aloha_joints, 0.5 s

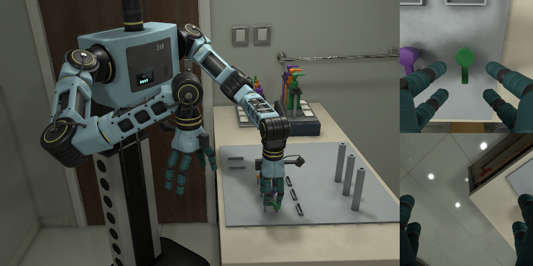R joints 55 45 -44 105 70 -114 -44, 471 -233 247, 0 0 -100, 0 100 0, 112, tips 19 -66 131, 19 66 131, -19 66 131, -19 -66 131. L joints 57 0 -58 50 45 -89 169, 552 27 73, -1 0 -100, 62 -79 -1, 43, tips 19 29 131, 19 -30 131, -19 -30 131, -19 29 131. Torso joints 789. Base. Camera 980 -804 720, -58 69 -43, 78 63 -4
[0.991, -0.008, -1.014, 0.865, 0.788, -1.561, 2.944, 0.38, 0.019, 0.029, 0.131, 0.019, -0.030, 0.131, -0.019, -0.030, 0.131, -0.019, 0.029, 0.131, 0.957, 0.783, -0.762, 1.834, 1.219, -1.988, -0.770, 1.00, 0.019, -0.066, 0.131, 0.019, 0.066, 0.131, -0.019, 0.066, 0.131, -0.019, -0.066, 0.131, 0.789, 0.000, 0.000, 0.000]

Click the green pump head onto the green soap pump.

[0.981, -0.003, -1.015, 0.858, 0.783, -1.542, 2.936, 0.29, 0.019, 0.026, 0.130, 0.019, -0.025, 0.130, -0.019, -0.025, 0.130, -0.019, 0.024, 0.131, 0.957, 0.782, -0.762, 1.834, 1.219, -1.989, -0.770, 1.00, 0.019, -0.066, 0.131, 0.019, 0.066, 0.131, -0.019, 0.066, 0.131, -0.019, -0.066, 0.131, 0.789, 0.000, 0.000, 0.000]
